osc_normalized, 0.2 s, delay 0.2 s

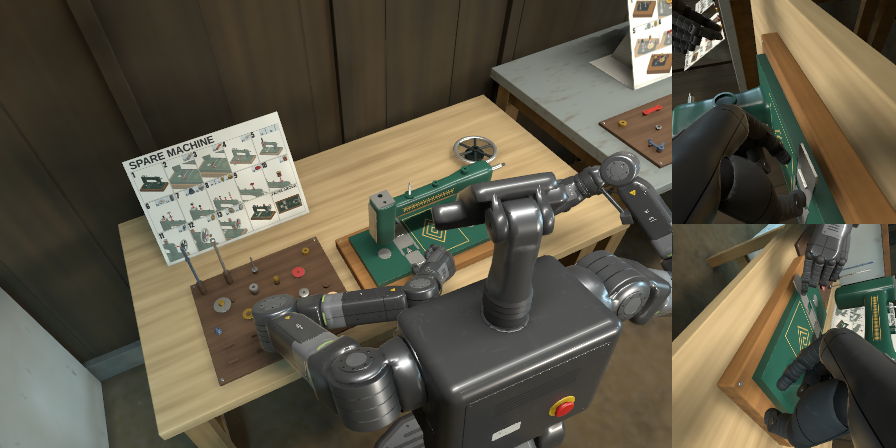R 364 -364 107, 50 3 -86, -5 100 1, 10, tips 15 29 124, 15 64 125, 6 43 75, -10 40 66, -22 39 59. L 378 -71 60, 82 5 -57, -6 100 0, 17, tips 15 -23 124, 15 -67 126, 6 -44 74, -10 -40 66, -21 -39 59. Base. Camera -245 318 1036, 64 -18 -75, -36 -93 -8

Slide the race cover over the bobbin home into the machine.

[0.000, 0.000, 0.000, 0.000, 0.000, 0.000, 0.79, 0.000, 0.000, 0.000, 0.000, 0.000, 0.000, 0.000, 0.000, 0.000, 0.000, 0.000, 0.000, 0.000, 0.000, 0.000, 0.000, 0.000, 0.000, 0.000, 0.000, 0.000, 0.85, 0.000, -0.014, 0.000, 0.003, 0.021, 0.001, 0.000, 0.000, 0.000, 0.000, 0.000, 0.000, 0.000, 0.000, 0.000, 0.000, 0.000, 0.000]
